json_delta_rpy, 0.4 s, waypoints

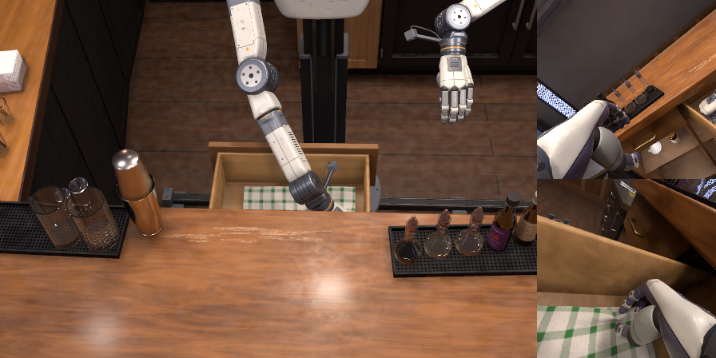R 602 79 857, -12 6 -99, 49 87 -1, 8, tips 15 26 125, 21 55 125, 6 44 74, -10 40 66, -21 39 59. L 463 311 1203, 34 1 -94, -94 -1 -34, 52, tips 15 -13 124, 21 -81 125, 4 -81 126, -13 -81 122, -28 -82 109. Base. Camera 1639 40 2453, -61 -10 -79, -7 100 -7

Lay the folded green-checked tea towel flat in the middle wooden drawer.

{"right": {"position": {"x": -0.1, "y": -0.2, "z": 0.4}, "grip": 0.05, "thumb": {"thumb_x": 0.1, "thumb_y": 0.3, "thumb_z": -0.1}, "index": {"index_x": -0.3, "index_y": -6.5, "index_z": -2.6}, "middle": {"middle_x": 0.0, "middle_y": 0.0, "middle_z": 0.7}, "ring": {"ring_x": -0.1, "ring_y": -0.7, "ring_z": 0.6}, "little": {"little_x": 0.7, "little_y": -0.4, "little_z": 0.7}}, "left": {"position": {"x": 0.3, "y": -0.1, "z": -0.7}, "thumb": {"thumb_x": 0.1, "thumb_y": 1.8, "thumb_z": -0.3}, "index": {"index_x": 0.0, "index_y": -1.3, "index_z": -0.6}, "ring": {"ring_x": 0.1, "ring_y": 0.5, "ring_z": 0.0}, "little": {"little_x": -0.2, "little_y": 0.5, "little_z": 0.0}}, "base": {"forward": -0.1, "left": -0.6, "turn_left": 0.0}}
